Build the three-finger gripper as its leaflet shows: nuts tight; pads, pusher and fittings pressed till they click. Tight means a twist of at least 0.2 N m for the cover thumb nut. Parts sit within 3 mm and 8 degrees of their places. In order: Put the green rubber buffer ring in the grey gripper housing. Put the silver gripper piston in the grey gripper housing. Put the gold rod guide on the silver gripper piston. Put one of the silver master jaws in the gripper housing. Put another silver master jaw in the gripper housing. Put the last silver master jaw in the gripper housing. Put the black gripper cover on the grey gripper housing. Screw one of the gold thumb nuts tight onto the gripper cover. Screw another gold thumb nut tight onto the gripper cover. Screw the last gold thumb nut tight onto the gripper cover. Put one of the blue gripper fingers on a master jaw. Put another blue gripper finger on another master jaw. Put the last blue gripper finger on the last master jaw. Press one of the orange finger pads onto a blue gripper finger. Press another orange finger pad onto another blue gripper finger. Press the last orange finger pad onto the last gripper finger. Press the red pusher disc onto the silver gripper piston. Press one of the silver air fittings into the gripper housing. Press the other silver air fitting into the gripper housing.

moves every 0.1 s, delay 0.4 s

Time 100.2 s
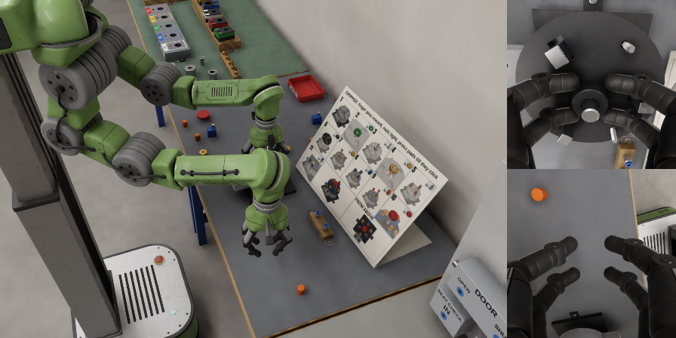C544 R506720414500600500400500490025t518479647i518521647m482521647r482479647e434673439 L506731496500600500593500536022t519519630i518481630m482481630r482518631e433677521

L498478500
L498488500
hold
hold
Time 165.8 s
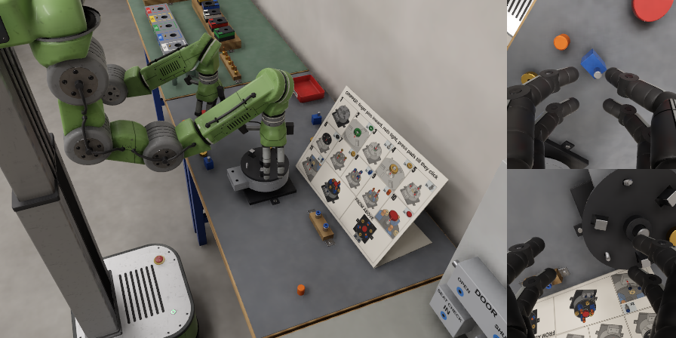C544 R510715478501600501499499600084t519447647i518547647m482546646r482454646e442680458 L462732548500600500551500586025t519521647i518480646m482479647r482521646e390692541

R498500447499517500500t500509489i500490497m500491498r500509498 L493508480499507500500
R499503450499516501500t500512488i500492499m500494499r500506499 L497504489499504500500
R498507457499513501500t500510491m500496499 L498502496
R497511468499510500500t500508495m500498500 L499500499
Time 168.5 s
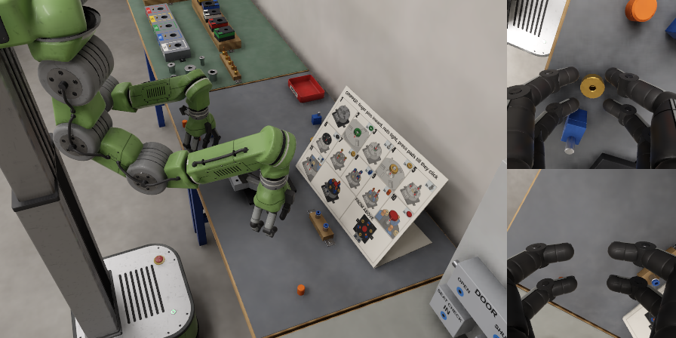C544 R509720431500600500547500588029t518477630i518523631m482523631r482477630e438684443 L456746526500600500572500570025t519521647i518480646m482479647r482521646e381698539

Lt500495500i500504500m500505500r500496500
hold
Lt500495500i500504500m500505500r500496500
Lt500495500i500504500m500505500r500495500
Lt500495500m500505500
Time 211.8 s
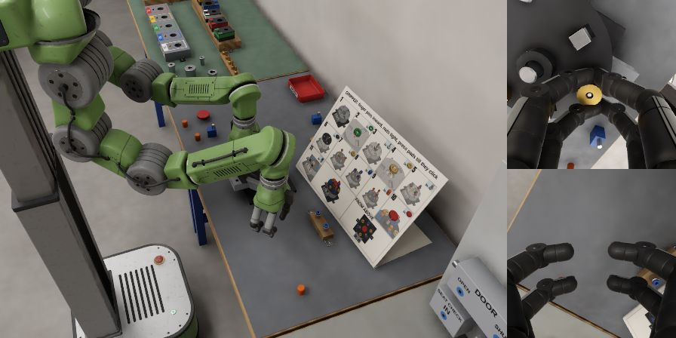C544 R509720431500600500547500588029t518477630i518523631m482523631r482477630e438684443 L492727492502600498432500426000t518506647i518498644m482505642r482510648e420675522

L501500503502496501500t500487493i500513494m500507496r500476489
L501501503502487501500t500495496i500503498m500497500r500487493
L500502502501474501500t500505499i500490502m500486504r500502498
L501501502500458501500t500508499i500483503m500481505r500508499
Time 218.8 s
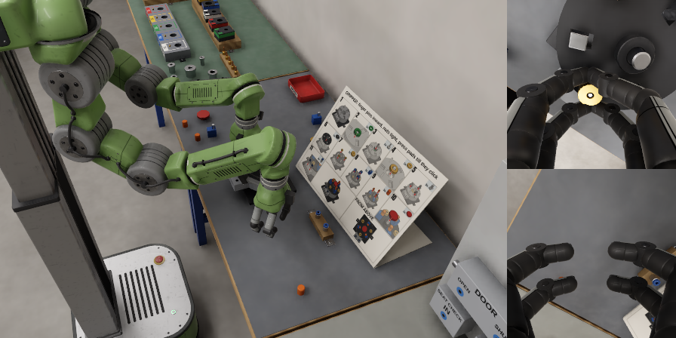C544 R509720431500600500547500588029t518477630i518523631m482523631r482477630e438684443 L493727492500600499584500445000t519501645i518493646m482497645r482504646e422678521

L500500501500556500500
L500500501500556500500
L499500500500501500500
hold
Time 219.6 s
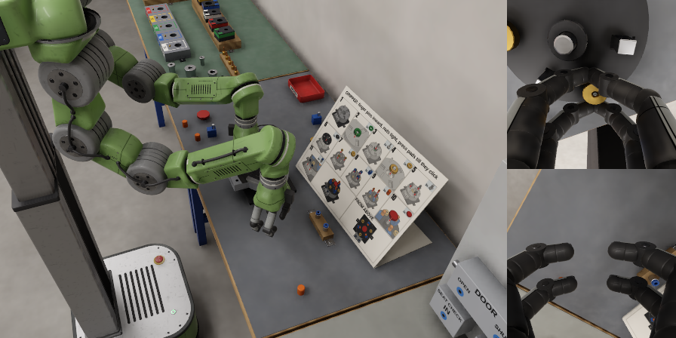C544 R509720432500600500547500588029t518477630i518523631m482523631r482477630e438684443 L492727493500600500487500401000t519501645i518493646m482498644r482506647e422675521

L499500500500480500500t500495497i500513494m500509496r500485492
L499500500500465500500t500506500i500501498m500497500r500499497
L499500500500453500500t500514501i500492500m500487502r500509499
L499500500500446500500t500514502i500490501m500486502r500511500
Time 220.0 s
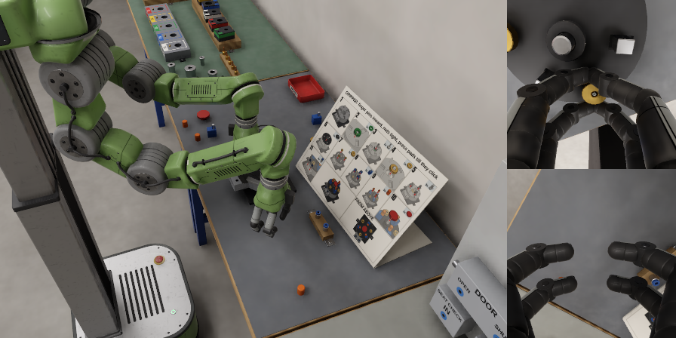C544 R509720431500600500547500588029t518477630i518523631m482523631r482477630e438684443 L492727493500600500487500401000t519502645i518493646m482498644r482506647e421675521

L499499501500445499500r500510501
L499499501500445499500r500508501
L499499501500445500500r500503500
L499499501500445500500r500501500
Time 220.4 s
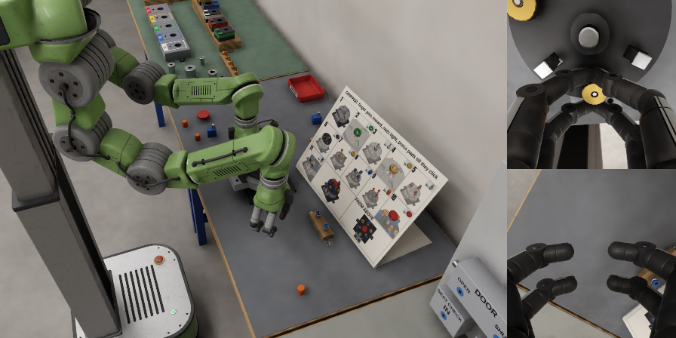C544 R509720431500600500547500588029t518477630i518523631m482523631r482477630e438684443 L492727492499600500532500405000t519507645i518493645m482494645r482507646e422676521

L499499501500445500500
L499499500500445500500r500499500
L498499500500445500500
L498500501500445500500
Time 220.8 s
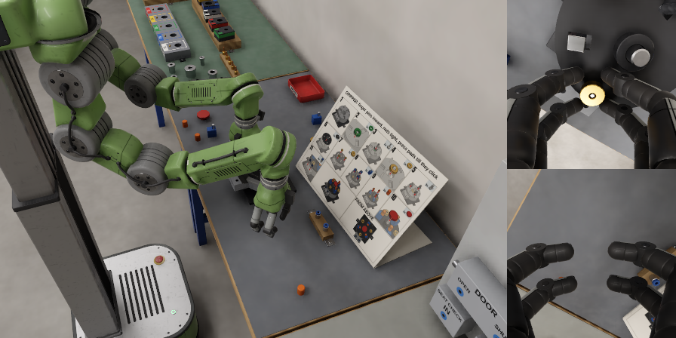C544 R509720431500600500547500588029t518477630i518523631m482523631r482477630e438684443 L492727492500600500590500456016t519517647i518484646m482484646r482517646e422679521

L499499501500445500500
L499499501500445500500
L498500501500445500500
L498500501499446500500
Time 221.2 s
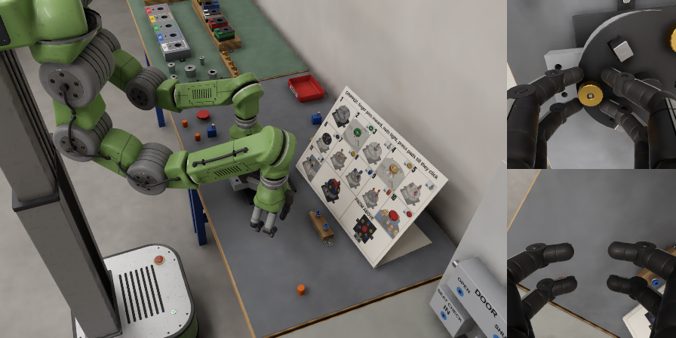C544 R509720431500600500547500588029t518477630i518523631m482523631r482477630e438684443 L492727492500600500594500533017t519517647i518484646m482483646r482517646e422681520

L499500501499445500500
L499500501500445500500
L498499500500445500500
L498500501500445500500r500502501
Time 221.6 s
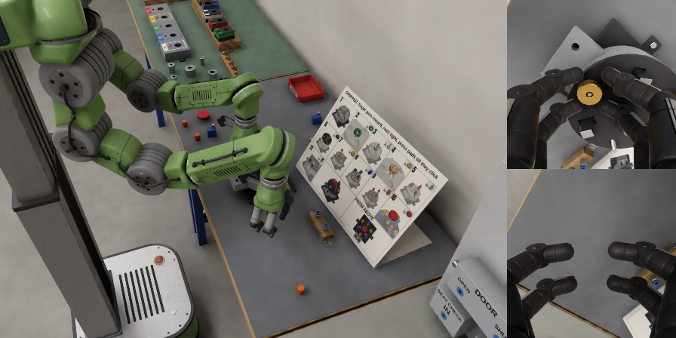C544 R509720431500600500547500588029t518477630i518523631m482523631r482477630e438684443 L493727492500600500543500590017t519517647i518484646m482483646r482516646e423683520

L499499501500447500500
L500499501500458500500
L499499501500472500500
L499499501500486500500
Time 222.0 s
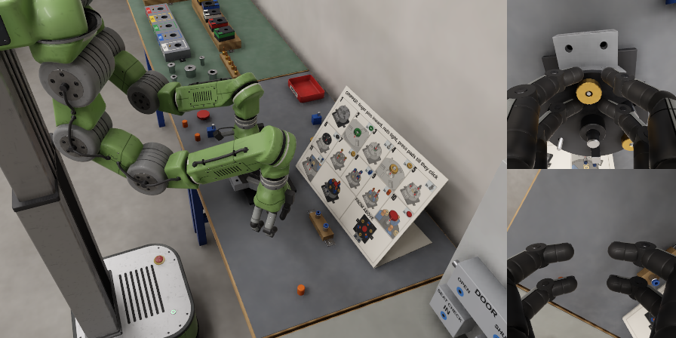C544 R509720431500600500547500588029t518477630i518523631m482523631r482477630e438684443 L493727492500600500467500594017t519517647i518484646m482483646r482515646e423684520

hold
hold
hold
L498499501499492500500t500494500i500504500m500504500r500494500
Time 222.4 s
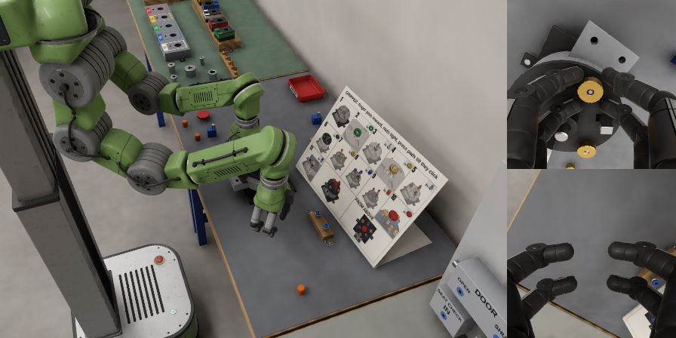C544 R509720431500600500547500588029t518477630i518523631m482523631r482477630e438684443 L493727493500600501419500558017t519517647i518484646m482483646r482517647e424685520

L498499501499483500500
L499499500500471500500i500505500m500504500
L499499499500462500500t500494499i500505500m500504500r500494499
L499499500500457500500t500494500i500505500m500504500r500494500
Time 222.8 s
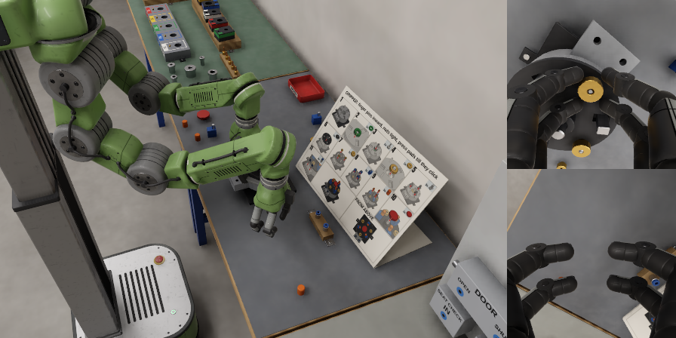C544 R509720431500600500547500588029t518477630i518523631m482523631r482477630e438684443 L493727493500600501417500555017t519517647i518484646m482483646r482517647e424684520

L499499501500457500500i500505500m500504500
L499499501500464500500t500501500i500505500m500504500r500495500
L498499501500472500500i500499500m500504500
L498498501500481500500m500505500
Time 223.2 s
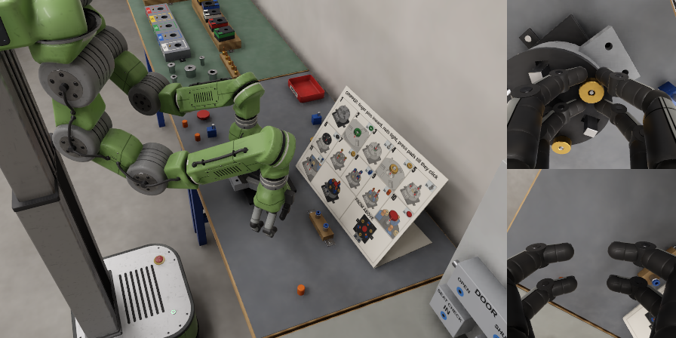C544 R509720431500600500547500588029t518477630i518523631m482523631r482477630e438684443 L493726492500600500402500520006t519511647i518489646m482487646r482511647e424685520

L498498501500490499500t500497499i500502499m500501499r500498499
L499499501500506499500t500492497i500510496m500508496r500491495
L499500500500522500500t500488495i500517493m500514493r500485492
L499499500500539500500i500515493
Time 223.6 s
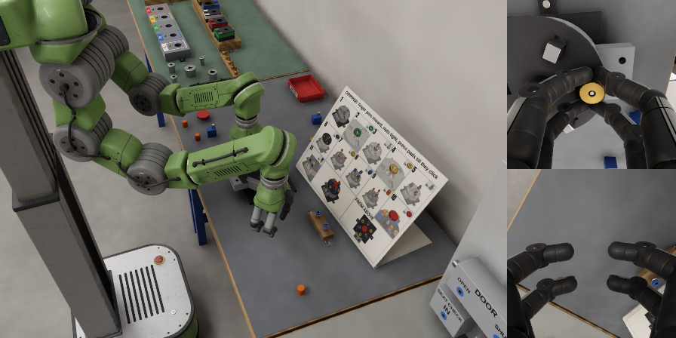C544 R509720431500600500547500588029t518477630i518523631m482523631r482477630e438684443 L493726492499600500404499473000t519509647i518493647m482491647r482505647e424685520

L499499500500551500500i500515493r500485492
L498499500500556500500m500513494
L498498500500557500500t499490495i500516492m500515492r500483491
L498498501500557500500t499489494i500518491m500517491r500481490
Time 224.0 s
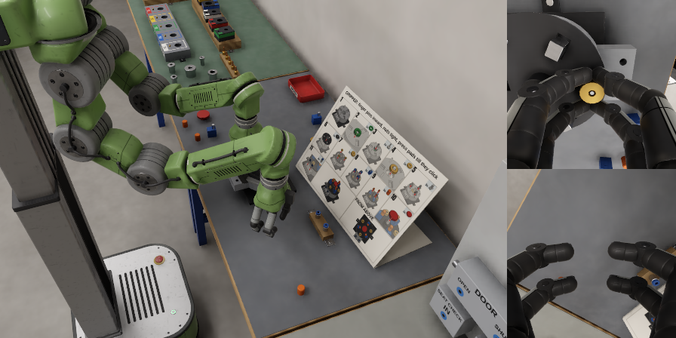C544 R509720431500600500547500588029t518477630i518523631m482523631r482477630e438684443 L493726492500600500404500474000t519506646i518494646m482493646r482505646e424685520

L499499501500557500500t499488494i500519490r500480489
L499499501500557500500
L499499501500557499500m500517491
L499499502500557499500
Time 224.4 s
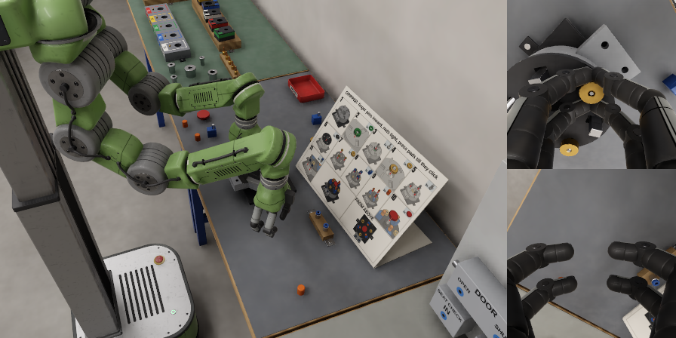C544 R509720431500600500547500588029t518477630i518523631m482523631r482477630e438684443 L493726492500600500412500548000t519506646i518494646m482493646r482505646e424684520

L499499501500557500500
L499499501500557500500
L499499500500557500500
L499499500500557500500
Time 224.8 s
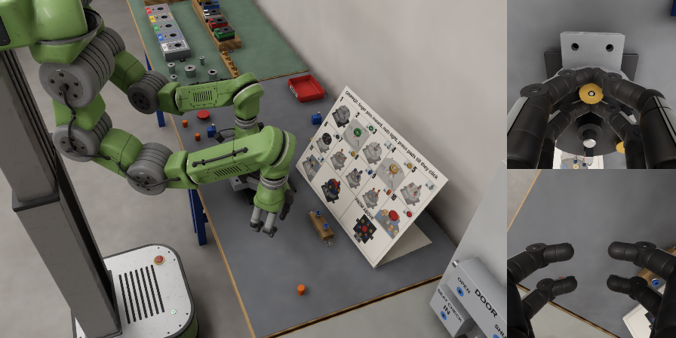C544 R509720431500600500547500588029t518477630i518523631m482523631r482477630e438684443 L493726492500600500475500597000t519505645i518496645m482494646r482504646e423683520

L499499501500557500500
L499499501500557499500
L499499501500557499500
L498499500500557500500
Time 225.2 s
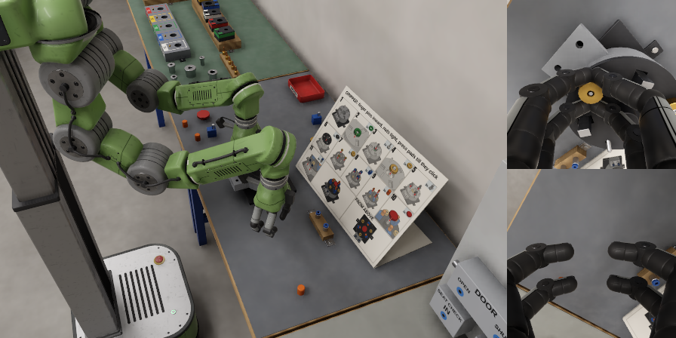C544 R509720431500600500547500588029t518477630i518523631m482523631r482477630e438684443 L493726492500600500553500585000t519505646i518495646m482494646r482504646e423682520

L498499500500557500500
L498500501500557500500
L499499501500557500500
L498499501500557500500
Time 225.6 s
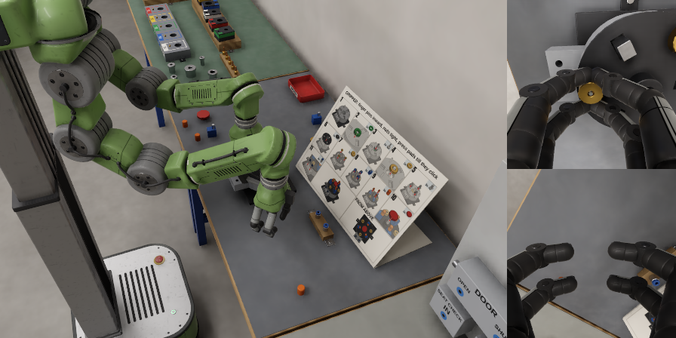C544 R509720431500600500547500588029t518477630i518523631m482523631r482477630e438684443 L493726492500600500598500519000t518505646i518495646m482494646r482504646e422680520

L498499501499557499500
L499499501499557499500
L499499501500557500500
L499499501500557500500
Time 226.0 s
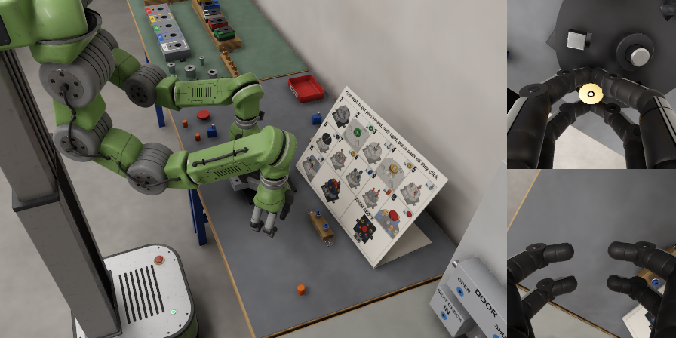C544 R509720431500600500547500588029t518477630i518523631m482523631r482477630e438684443 L492726492500600500581500441000t518505646i518495646m482494646r482504646e422678520

L499499501500557500500
L499499501500557499500
L499500500500555499500
L499500501500546500500
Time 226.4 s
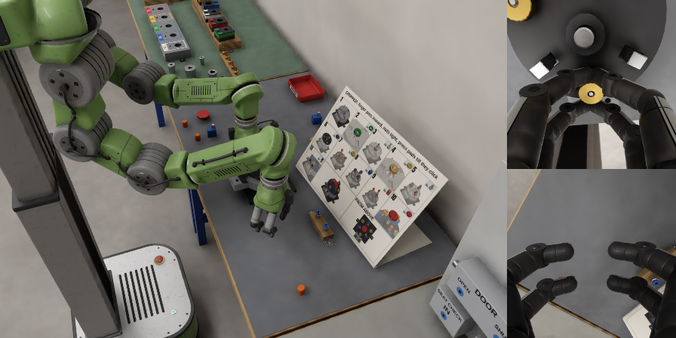C544 R509720431500600500547500588029t518477630i518523631m482523631r482477630e438684443 L492727492500600500513500401000t518505646i518495646m482494646r482504646e422675521

L499499501500534500500
L500500501500519500500
Lt500490495i500516492m500515493r500483491
L499499501t500492496i500514493m500513494r500485493
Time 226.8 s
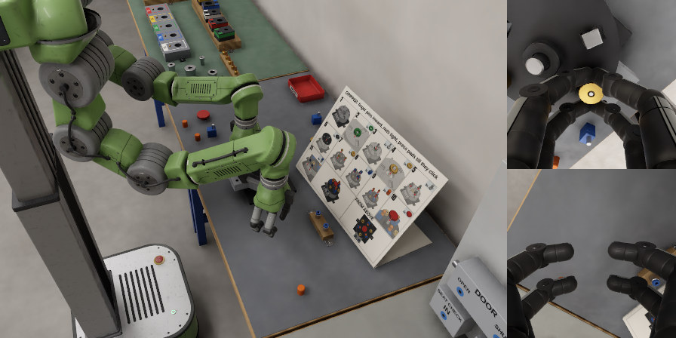C544 R509720431500600500547500588029t518477630i518523631m482523631r482477630e438684443 L492727492500600500444500417000t518505646i518495646m482494646r482504646e421672521

Lt500490495i500516492m500514493r500483491
L499500501500498500500m500515492
L499500501500491500500t500495497i500510495m500510495r500489494
L499499501500481500500t500504500i500498499m500499499r500502498
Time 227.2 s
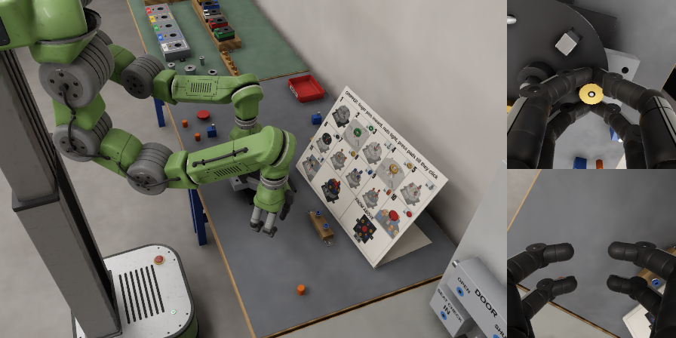C544 R509720431500600500547500588029t518477630i518523631m482523631r482477630e438684443 L492727492500600500416500446000t518505646i518495646m482494645r482504646e421671521

L499499501500465500500t500510501i500490501m500491501r500511500
L499499501500452500500t500509501i500488501m500490501r500512501
L498499501500446500500i500488501r500511501
L498499501500446500500i500494501r500506501
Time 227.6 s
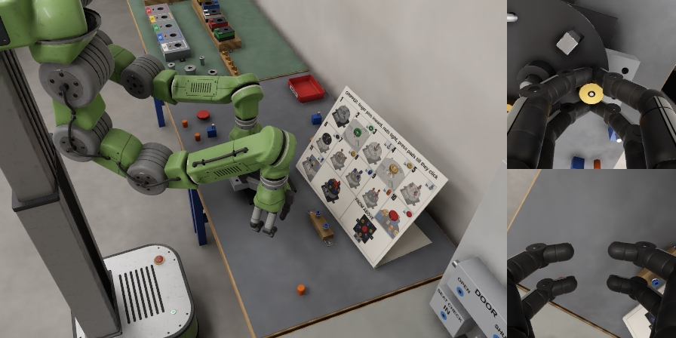C544 R509720431500600500547500588029t518477630i518523631m482523631r482477630e438684443 L492727492500600500418500442000t519506646i518495646m482494646r482504646e421671521

L498499500500445500500i500498500r500502500
L498499500500445500500
L499499500500445499500i500501500
L499499500500445499500
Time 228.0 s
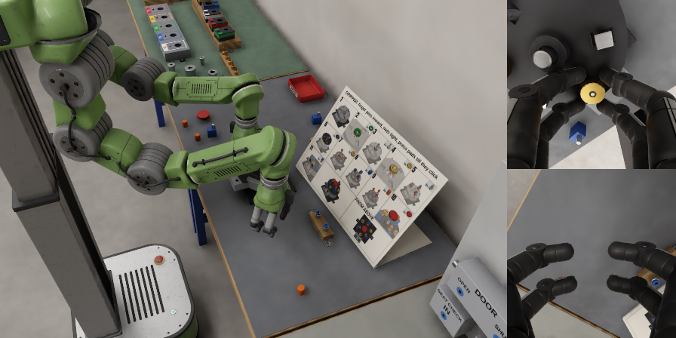C544 R509720431500600500547500588029t518477630i518523631m482523631r482477630e438684443 L492727492500600500466500406015t519516647i518485646m482485646r482515646e422673521

L498499500500445500500
L498500500500445500500
L499499500500445500500
L499499501500445500500
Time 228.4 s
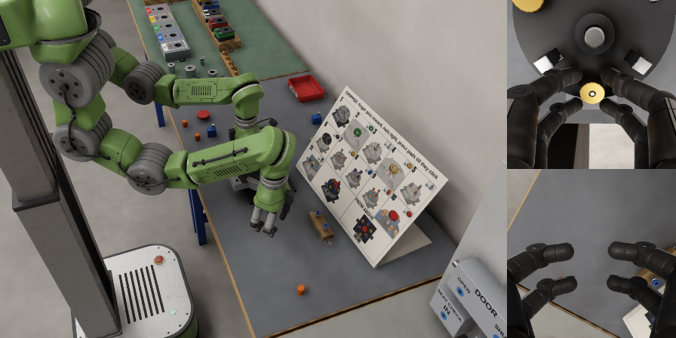C544 R509720431500600500547500588029t518477630i518523631m482523631r482477630e438684443 L492726492500600500543500410017t519516647i518483647m482483647r482517646e422676521

L498499502500445500500
L499500501500445500500
L499499501499445500500
L499499501500445500500
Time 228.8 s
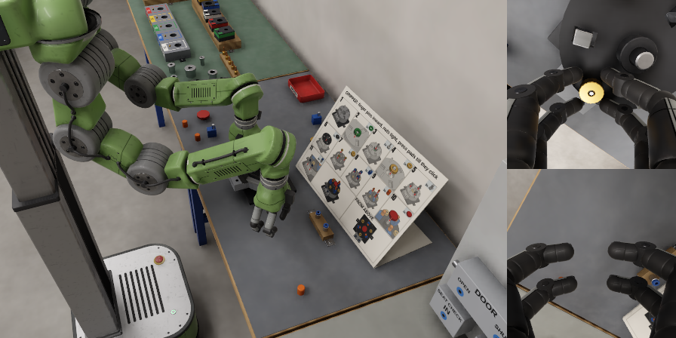C544 R509720431500600500547500588029t518477630i518523631m482523631r482477630e438684443 L492726491500600500594500467017t519516647i518483647m482483647r482517646e422679520

L499499501500445500500
L498500500500445500500
L498501501500445500500
L499500501500445500500
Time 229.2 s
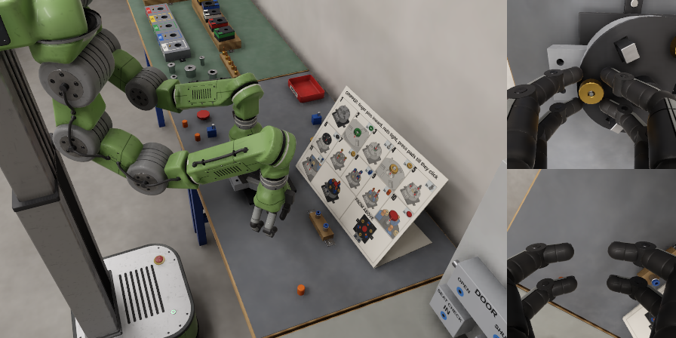C544 R509720431500600500547500588029t518477630i518523631m482523631r482477630e438684443 L492727492500600500590500544017t519516647i518483647m482483647r482517646e422681520

L499499501499445500500
L499499500499445500500
L498499500500445500500
L499499501500447500500
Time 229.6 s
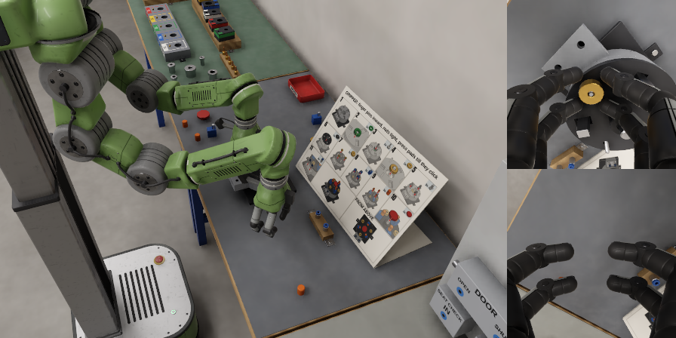C544 R509720431500600500547500588029t518477630i518523631m482523631r482477630e438684443 L493727492500600500532500595017t519516647i518483647m482483647r482517646e423683520

L499499501500458500500
L499499501500471500500
L499499501500485500500
hold
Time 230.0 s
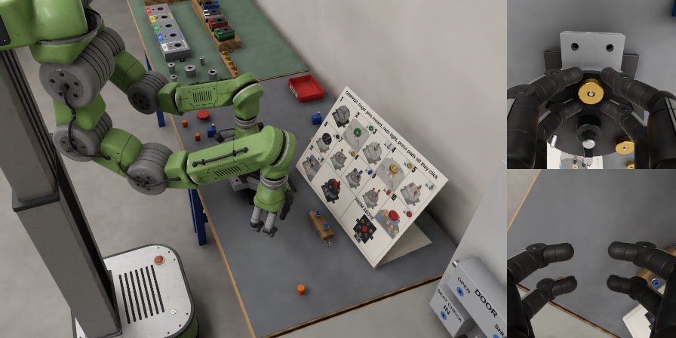C544 R509720431500600500547500588029t518477630i518523631m482523631r482477630e438684443 L493727492500600500455500589017t519516647i518483647m482483647r482517646e423684520

hold
hold
hold
L498499500500493500500t500497500i500503500m500503500r500498500
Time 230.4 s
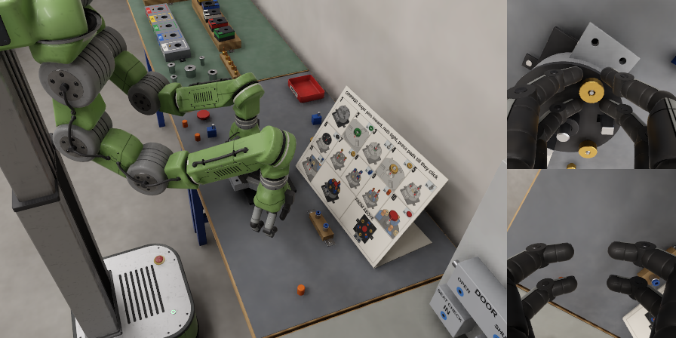C544 R509720431500600500547500588029t518477630i518523631m482523631r482477630e438684443 L493727492500600500421500561017t519516647i518483647m482483647r482517646e424684520

L498499500500483500500t500495500i500505500m500505500r500496500
L499499501500471500500t500495500i500505500
L500499501500462500500t500495500i500505500m500505500r500496500
L499499501500457499500t500495500i500505500m500505500r500496500
L499500501500457499500t500495500i500505500m500505500r500496500
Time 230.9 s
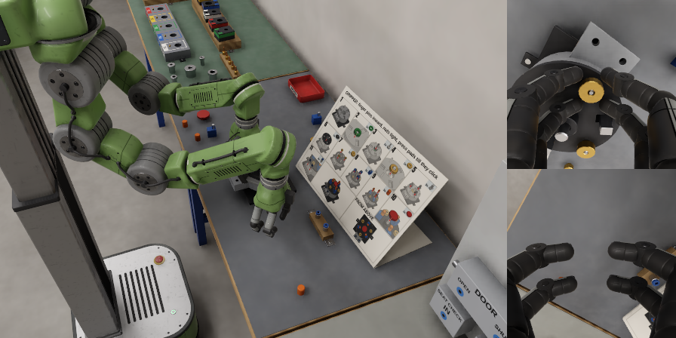C544 R509720431500600500547500588029t518477630i518523631m482523631r482477630e438684443 L493727492500600500418500558016t519516647i518484647m482483647r482517646e424684520

L498500500499464500500t500495500i500506500m500505500r500496500
L499499500499472500500i500505500m500505500r500495500
L498499501500481500500r500495500
L498499501500490500500r500495500
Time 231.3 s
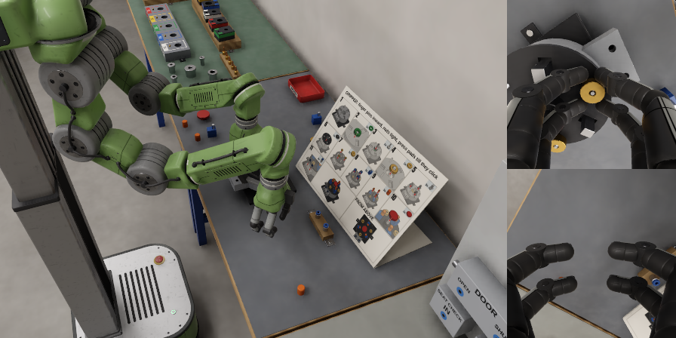C544 R509720431500600500547500588029t518477630i518523631m482523631r482477630e438684443 L493727492500600501401500511004t519509647i518490647m482489647r482512646e424685520

L499500500500506500500t499493497i500509496m500508496r500493497
L499500500500522500500t499491496i500513494m500512494r500490495
L499500501500538500500t500495498i500507497m500507497r500495497
L498499501500549500500t500493497i500510495m500509496r500492496
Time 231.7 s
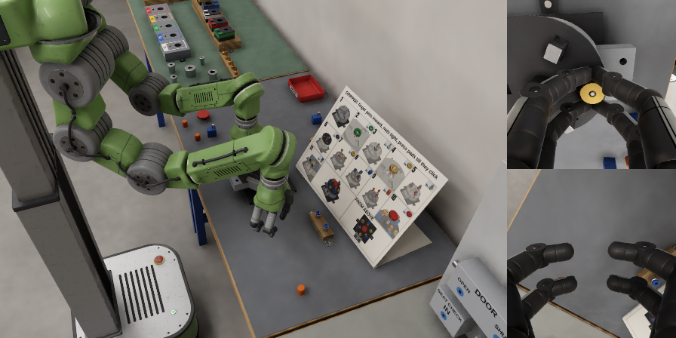C544 R509720432500600500547500588029t518477630i518523631m482523631r482477630e438684443 L493727492500600500405500470000t519506647i518494647m482494647r482508647e424685520

L498500501500554500500t500492496i500512494m500510495r500490495
L499500501500555499500
L499500501500556499500t500491495i500516492m500511494r500487493
L498500501500556500500t499487494i500520490m500516492r500481491
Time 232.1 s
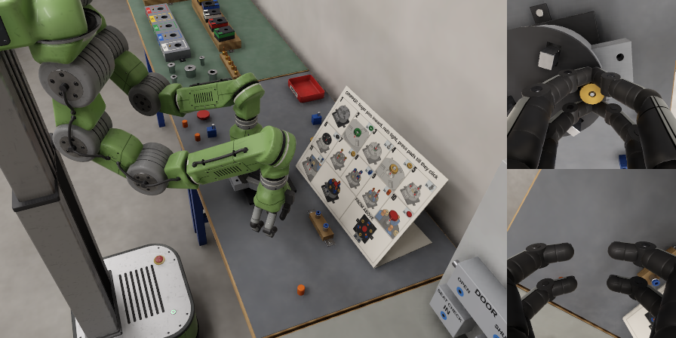C544 R509720431500600500547500588029t518477630i518523631m482523631r482477630e438684443 L493727492500600500400500496000t518504647i518496647m482497646r482506646e424685520

L499500501500555500500t500487493i500521489m500516491r500481490
L499500501500555500500
L498500501500555500500i500521489r500481490
L499500500500555499500r500480490
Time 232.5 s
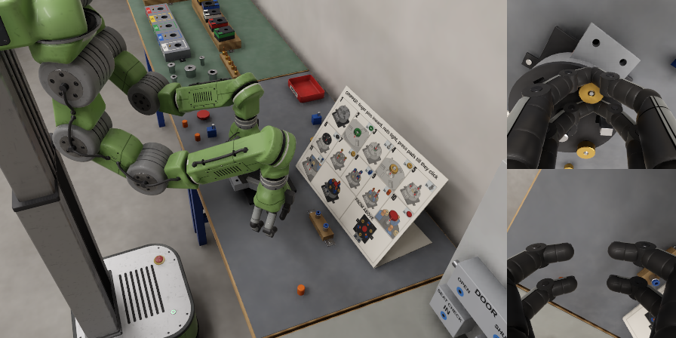C544 R509720431500600500547500588029t518477630i518523631m482523631r482477630e438684443 L493727492501600500426500567000t519503646i518495647m482498645r482506646e423684520

L498500500500555499500
L498500500500555499500
L498501499500555500500
L498501499500556500500t499487494
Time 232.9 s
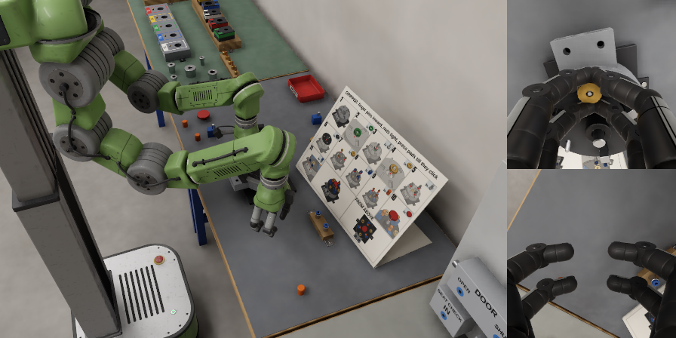C544 R509720432500600500547500588029t518477630i518523631m482523631r482477630e438684443 L493727492500600500496500600000t519504646i518496647m482499644r482507646e423683520

L498500500500556500500
L498500501500555500500m500513493
L498500501499554500500
L496500501499555500500m500511495
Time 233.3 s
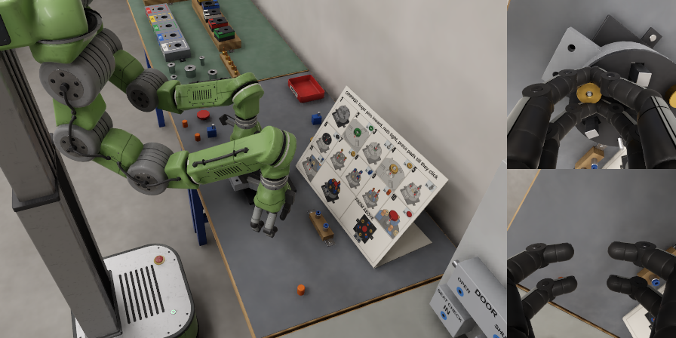C544 R509720431500600500547500588029t518477630i518523631m482523631r482477630e438684443 L493727492500600500561500579000t519503646i518496647m482501644r482508647e423682520

L495500501499555500500r500478488
L496500502499555500500t500488494
L496501502499555500500r500478488
L497501502499555500500
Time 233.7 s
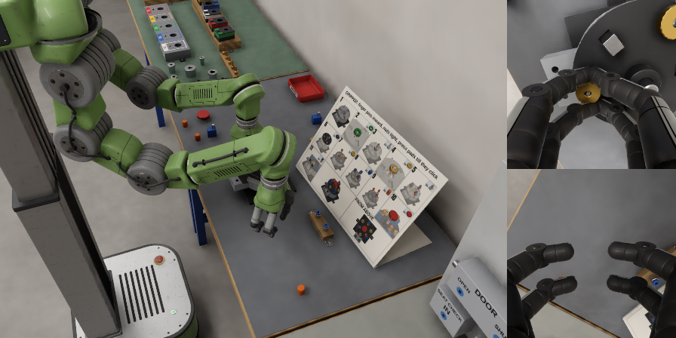C544 R509720431500600500547500588029t518477630i518523631m482523631r482477630e438684443 L493726492500600501600500502000t519503646i518495647m482504642r482509648e423679520

L497501503499554501500i500523487r500477488
L498500504499554501500
L498500504500554501500
L498499504500555501500t500495499
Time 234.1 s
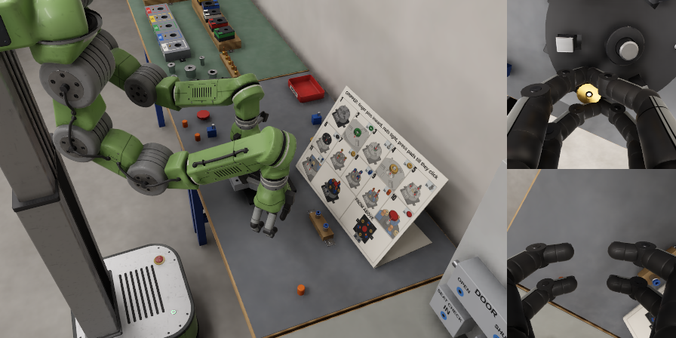C544 R509720431500600500547500588029t518477630i518523631m482523631r482477630e437684443 L493726491501600501571500430000t519500644i518494648m482505642r482510648e422677520

L499500504501555501500
L499501505501553501500
L499500505500545500500
L500501505500534500500t499495498
